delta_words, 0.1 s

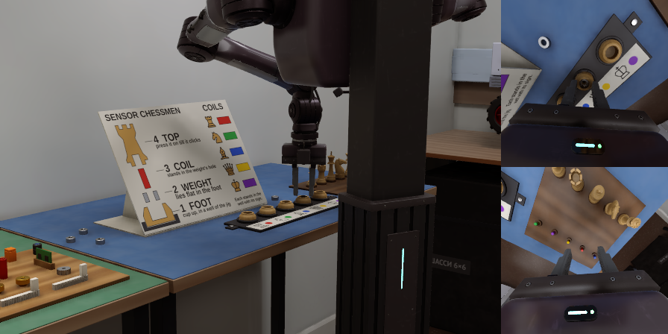R 338 304 2085, 0 100 0, 3 0 100, 50. L 137 393 1825, 0 100 0, 99 0 -11, 28. Base. Camera 429, 0 18 98, 100 0 0

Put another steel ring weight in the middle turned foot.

R right 0 tipaway 0 L left 2 up 11 near 1 open 6 B500500500
